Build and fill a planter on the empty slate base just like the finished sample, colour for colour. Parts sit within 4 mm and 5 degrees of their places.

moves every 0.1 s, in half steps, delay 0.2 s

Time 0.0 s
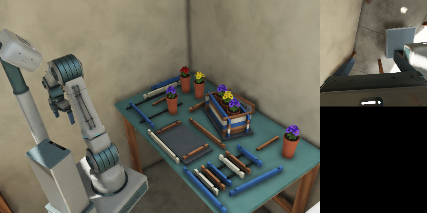C535 R355724552500600500583500444110e402621492

hold
R500494500
R500480500e500482500
R500462500e500464500
R500452500e501454499
R501450499e503456497
R500454500e501458499
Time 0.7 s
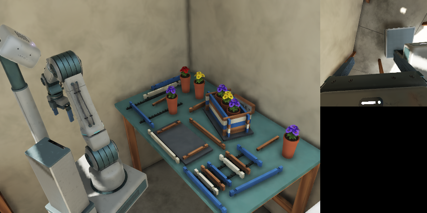C535 R355719552500600500583501444110e402618492

R500468500e496460504
R500486500e494474505
hold
hold
hold
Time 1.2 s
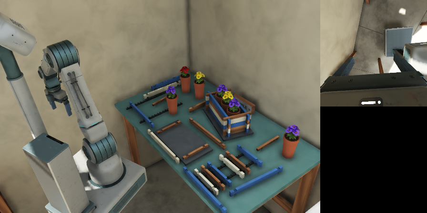C535 R355711552500600500583500444110e402607492

hold
R516484496501502499500
R534466493503504497500
R553446487506506497500
R563436483504506496500
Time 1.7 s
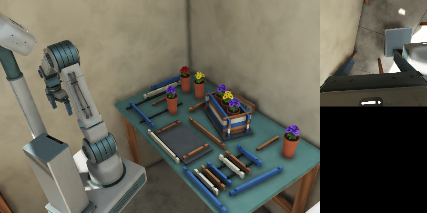C535 R357708551500600501582500443110e403607491

R570428482506508495500
R574424484507510493500
R579422482507510493500
R579422482506508495500
R579422482505508493500
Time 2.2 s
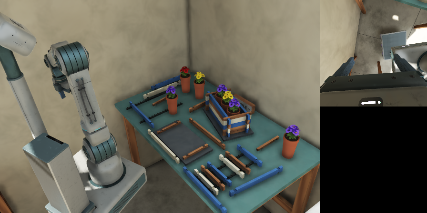C535 R375691547504600507578501437110e416603476

R579420482506510492500
R579420482506510492500
R579420482506508492500
R579420482506508492500
R579420482506510492500e529510457
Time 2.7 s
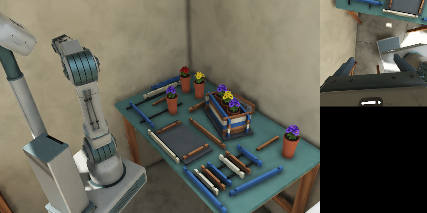C535 R397668542511599513572501431110e429604456

R580420484506510492500
R580420484505508493500
R577420484505508493500
R579420482506510492500
R579420482506510492500
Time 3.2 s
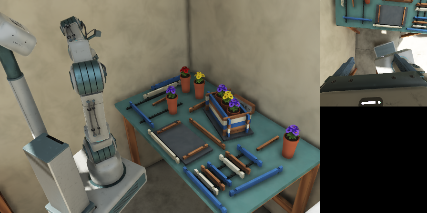C535 R416649538517597516567500426110e434606447

R579420482506508492500e509506486
R579420482506508492500e507504493
R579422482505510490500e503502497
R572430483503510492500
R561440487505508493500
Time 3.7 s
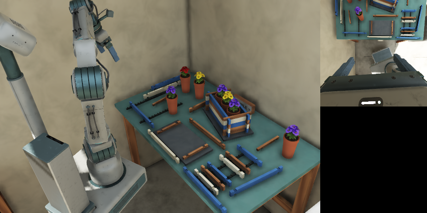C535 R437628533525595520561501421110e436608442

R546454491503506494500
R531466493502504496500
R516482496
R507494499
hold
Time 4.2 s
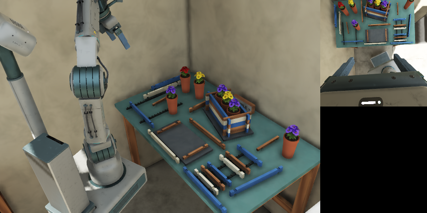C535 R450615530530593521556500417110e435607443

hold
R520502490500506500500
R542502475499512501500
R564506460498518504500e509506481
R579510453497522506500e510508478
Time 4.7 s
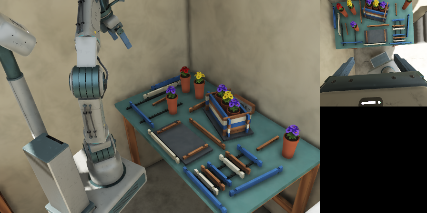C535 R453615528531593520554500416110e435607443

R587520445497526506500e507510475
R591528439497528506500e504512472
R589536438497528506500e504512469
R586544437497530506495e503512470
R581554440500530506500e503512470
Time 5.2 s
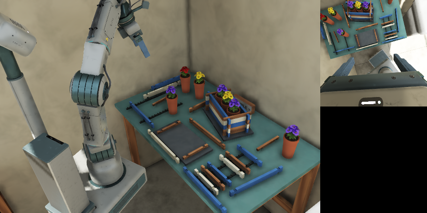C535 R476621513529595510532500405110e437610435

R576562441500528506488e501512472
R571572444500528506500e498512474
R563580448498528507489e498510477
R555586453498530507500e498508480
R549590456500530506488e498506483
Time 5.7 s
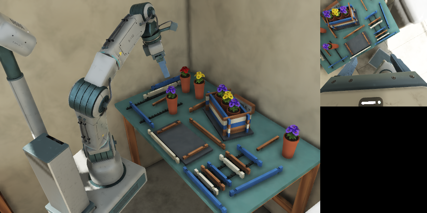C535 R494637500525597503509501400082e437613429

R544596460500528506500e498506489
R539600462500528506489e497504494
R533604468501528504500
R528606472503528506489e504498504
R524606476503528506500e509496510
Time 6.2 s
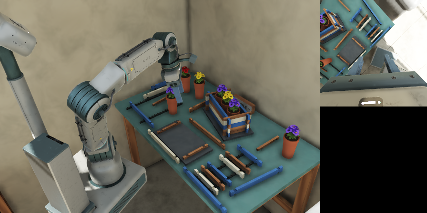C535 R507662489519598496482500402059e437614426

R522608480503528506488e515494516
R518610481503530506500e519494524
R515610484503530506489e526494525
R513610485504528504500e534498526
R512610489504528504497e544502522
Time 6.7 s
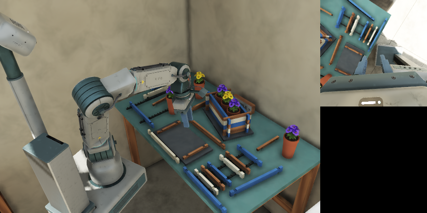C535 R513691483512599494457500410025e440613430

R510610491504528504500e555512515
R507610493504528504500e565520506
R506612495506528503500
R504612496506528503500
R503612497507528505500
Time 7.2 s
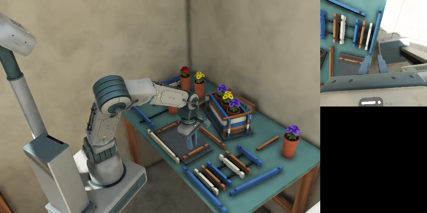C535 R515720480505600495435499424022e453615434

R501610499507528505500
R501600499506526503500
R500586500504522502500
R500566500501516501500
R500546500501512501500
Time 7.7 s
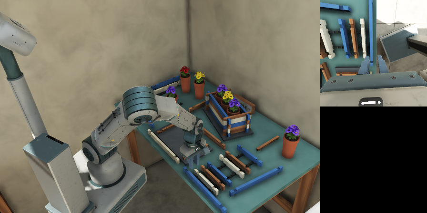C535 R516749480501600499419500442022e473626434

R501522501
hold
hold
hold
hold
R499512511
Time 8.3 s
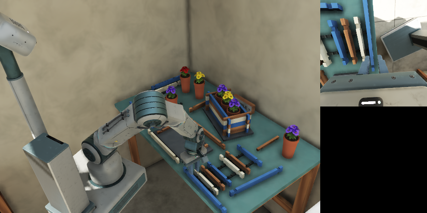C535 R516757480500600500415500448022e480631435

R502526523e528526501
R502548523e542550486
R501562513e548566475
R498562504e542566472
R500552503e532558473
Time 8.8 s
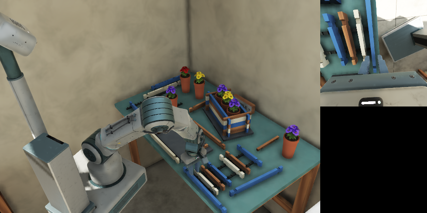C535 R516766483500600500415500448022e488641433

R499538501e522546480
R500526500e514532482
R500514500e508524485
R500508500e503518486
Re502510490
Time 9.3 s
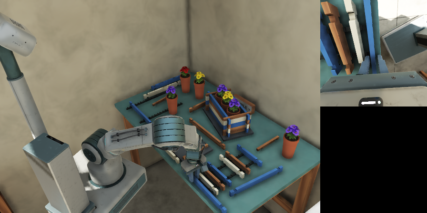C535 R516776484500600500415500448022e493651429

hold
hold
R500500500500500500485
hold
hold
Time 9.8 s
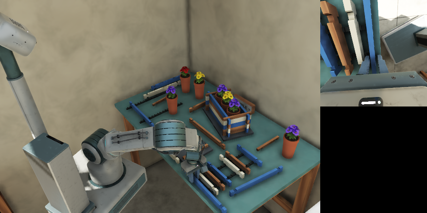C535 R516776484500600500415500448022e494653427

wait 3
R499478501
R497454508
R490438525
R481436547
R470450574
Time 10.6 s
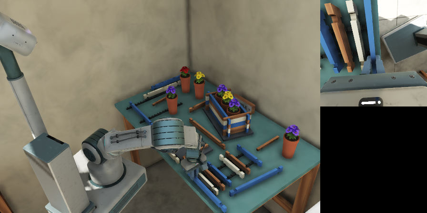C535 R516772484500600500415500448011e492650427

R463468590
R460484602
R460494604
R457498604
R458500603
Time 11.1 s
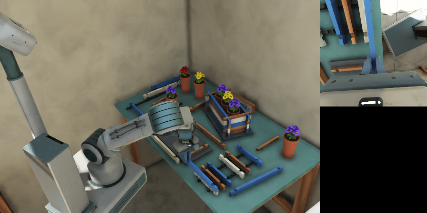C535 R508760504500600500415500448011e493643440

R458500603
R460500604
R460498604
R460498604500498500500
R458500603
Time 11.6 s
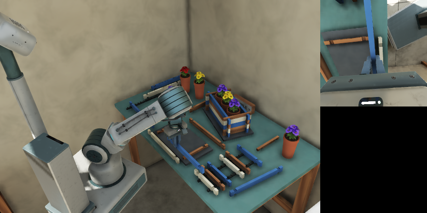C535 R497760531500600500415500448011e500645463

R460502602
R465512586
R474524567
R487528536
R495526513
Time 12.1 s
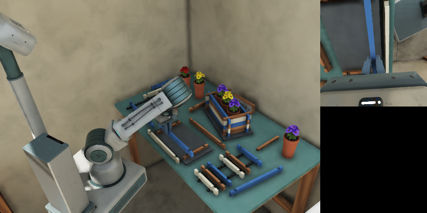C535 R487761557500600499415499447011e501651487

R499516499
hold
hold
hold
R500502500
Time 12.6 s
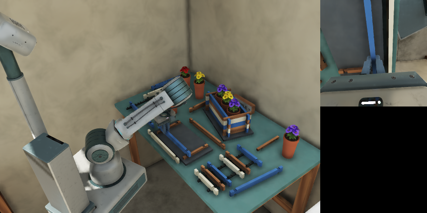C535 R485767562500600500415500447011e502655493

R499508501
R499516501
R500518500
R500518500
R500516500
R500516500
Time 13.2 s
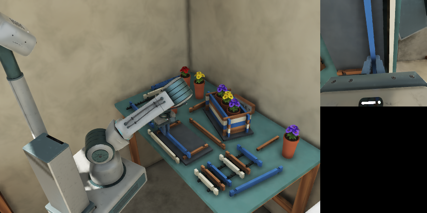C535 R485770562500600500415500447011e503657495

R500514500
R500510500
R500504500
hold
hold
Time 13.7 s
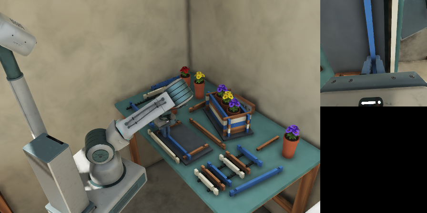C535 R485773562500600500415500447011e503659496

R500500500
hold
hold
hold
R500500500500500500514
R500500500500500500513
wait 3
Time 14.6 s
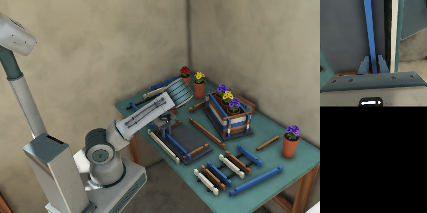C535 R485773562500600500415500447024e503659496

hold
R500488500
R500474500
R500452500
R500434500500498500506
R501420499
R500416500500500500500
R500428500
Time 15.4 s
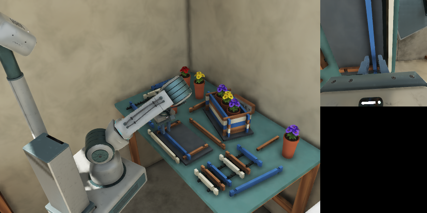C535 R485761562500600500415500447030e500650491

R500448500
R500474500
hold
R500500500
hold
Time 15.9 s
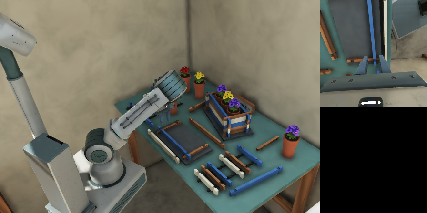C535 R485747562500600500415500447030e497644487

hold
R501498501
R506492500501500499500
R511482501504500499500
R516472499504500499500
R520462501506500497500
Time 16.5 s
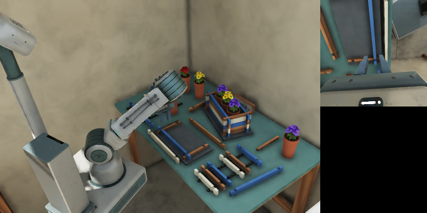C535 R485746562500600501415501447030e497644486

R525452501509498498500
R531442499510498496500
R534434496512498495500
R536424495510498493500
R537416490512498492500
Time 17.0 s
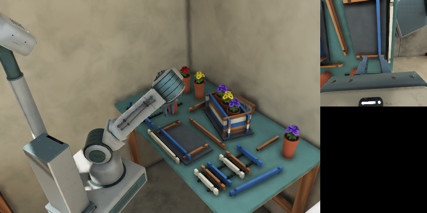C535 R492734562503600508416507446030e495639478

R540408488513496491500
R536402483512494489500
R533398480510494488500
R531394477511492485500e444456448
R525390474509492483500e436454450
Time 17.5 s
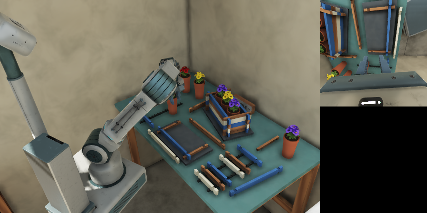C535 R503707558511597520420521444030e485628462

R517390474508490482500e430454456
R508392473505488482500e425458463
R503396473504486480500e421458469
R494400476500486479500e417460478
R487408482497484479500e415462490
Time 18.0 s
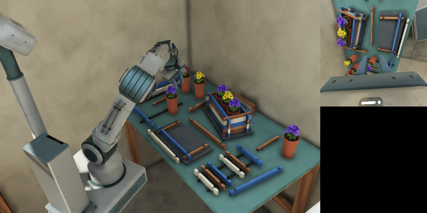C535 R506681552523593528429536440030e470618452

R479418489492482480500e413464503
R473430495491482481500e414466513
R472442502487482482500e418470523
R470456509485480484500e423476535
R469470517482478486500e429480543
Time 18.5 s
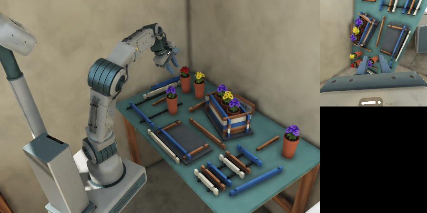C535 R501659548536589529447545428030e448608450

R468484521479478489500e437482549
R470498527478478490500e446486557
R474512531478478493500e456490562
R480524534477478499500e467496568
R484532536477476502500e477498570
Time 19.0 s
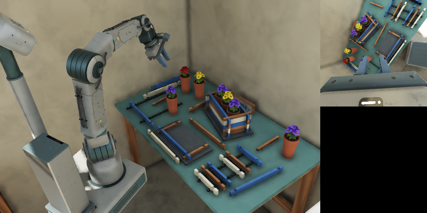C535 R493654553541589521468536412030e431603461

R488542535477476505500
R491550532478478509500
R493554531481480512500
R497558530482480513500e516510559
R500558527485480513500e526512552
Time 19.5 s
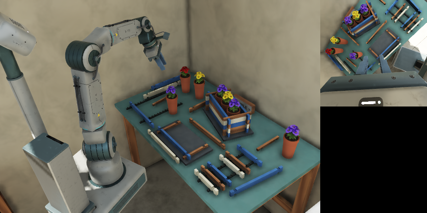C535 R489666563533594509488514402030e425604483

R503560521487480515500e530514548
R502560520489482518500e529514547
R502554517492484518500e531514540
R504550513494486517500e534514534
R504546510494486517500e533514530
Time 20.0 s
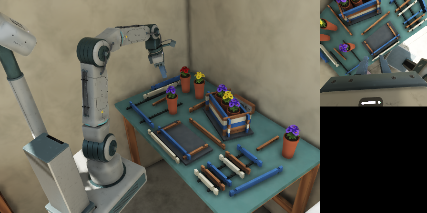C535 R489680569518598503504502400030e432607495

R502542509495488515500e530512524
R502536509498490513500e529512520
R504530507499492511500e526512514
R503524506499494511500e524510511
R501520504501494510500
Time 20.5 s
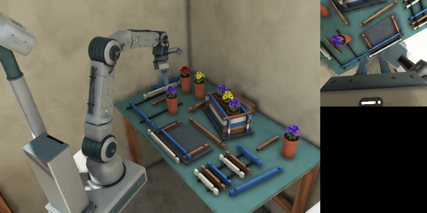C535 R490691572506600500514499401030e440610501

R501514501501496507500
R500510500
hold
hold
hold
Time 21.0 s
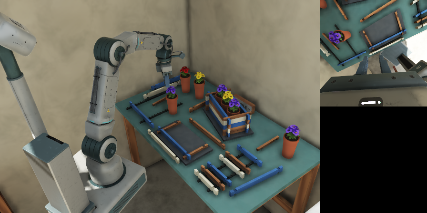C535 R491695572500600500517500401030e443612503

hold
B507500506
B520500518
B534501532
R501504507499498501500 B546502543
B555503551
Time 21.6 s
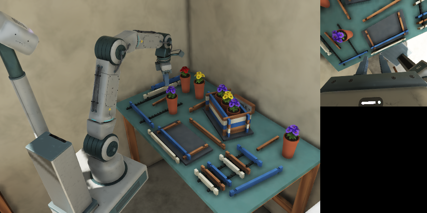C535 R490694578500600500520500402030e444611506

B561503555
R500500503 B563503557
R499500501 B562503556
B558503553
B550502545
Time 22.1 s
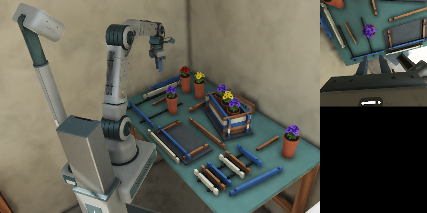C535 R479695618500600500539500408030e448612536

B539502534
R502498496 B526501522
B512501510
hold
R502498496
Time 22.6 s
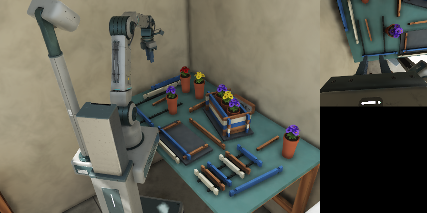C535 R467695644500600500551500414030e448612561

hold
hold
hold
hold
R506500522501500501500
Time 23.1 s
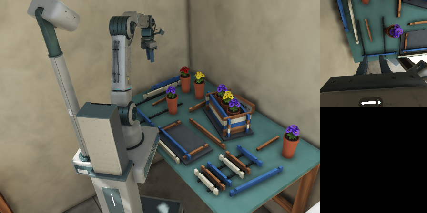C535 R468695643500600500551500414030e448612562

R511502547504500502500
R518508570506500503500
R522512586507500505500
R524520597508500506500
R525532602510500505500
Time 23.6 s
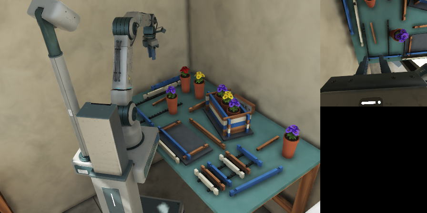C535 R470695654498600503551503414030e450615568

R524544600510500505500
R523552596510502505500
R523564587510502505500
R520576579511500503500
R517586569513500505500
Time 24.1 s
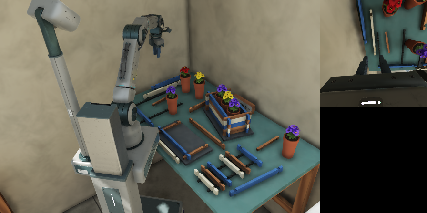C535 R476705680493599510550512414030e457632588

R513594559511500506500
R511600547510502505500
R510604537510502505500
R507606529511500503500
R503606521511500503500
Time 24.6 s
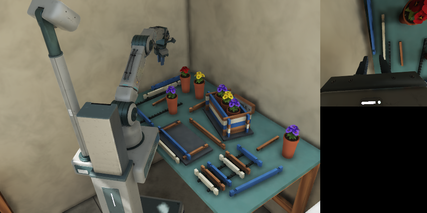C535 R480729695489598518549521415030e463651601

R499598514510500505500
R500584508508500503500
R503564503506500503500
R499544501504500502500
R499522501
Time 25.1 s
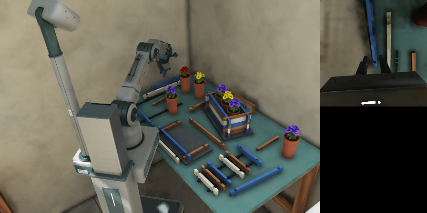C535 R481754700486596525548529417030e467664606

R500506500
hold
hold
hold
R493526507506500503500
R487554515511500506500
